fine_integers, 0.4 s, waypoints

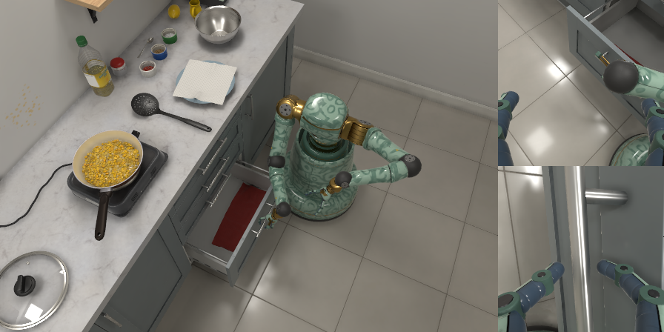R 532 -94 406, 28 -45 -85, -1 -88 47, 22, tips 0 -17 96, 0 16 97. L 480 101 701, 49 -49 -72, -71 -71 0, 83, tips 0 48 97, 0 -48 97. Camera 1258 266 2193, -47 -27 -84, -45 89 -3
53173,-9433,40557,26299,858,3779,2191,0,-1695,9635,0,1586,9661,47969,10057,70074,24710,-10227,9999,8320,0,4823,9654,0,-4788,9651

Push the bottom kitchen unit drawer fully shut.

53090,-11065,40557,26315,832,3804,2230,0,-1707,9637,0,1624,9626,47978,10084,70032,24828,-10165,9935,8320,0,4749,9643,0,-4781,9656
